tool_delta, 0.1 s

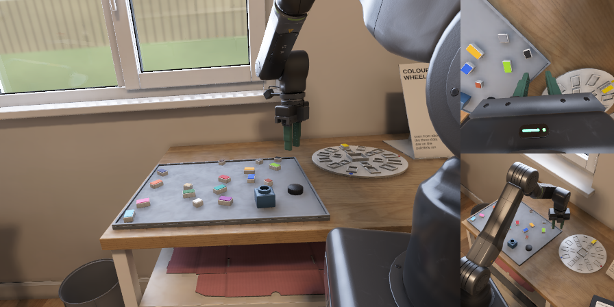R 168 247 768, 0 100 0, 69 0 73, 33. Base. Camera 312, -2 32 95, 100 7 0

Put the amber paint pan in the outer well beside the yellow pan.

R524441501500500472500 B500500500
